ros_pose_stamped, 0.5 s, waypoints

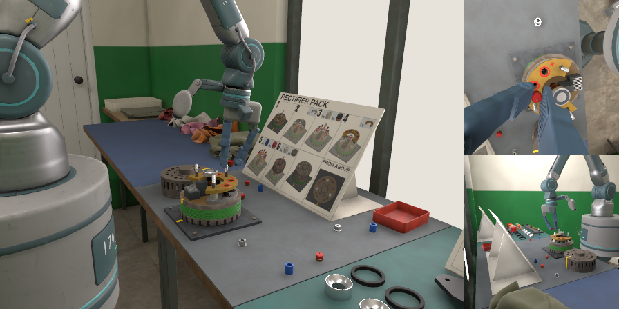R 407 203 144, -14 -2 -99, -99 10 13, 14. Camera 328 -632 399, 10 96 -27, 99 -11 0
pose: {position: {x: 0.4068, y: 0.2031, z: 0.1443}, orientation: {x: 0.671, y: -0.739, z: -0.039, w: 0.056}}
gripper: {position: 0.0138}

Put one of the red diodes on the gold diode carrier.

pose: {position: {x: 0.4074, y: 0.2036, z: 0.1243}, orientation: {x: 0.674, y: -0.737, z: -0.040, w: 0.040}}
gripper: {position: 0.0103}
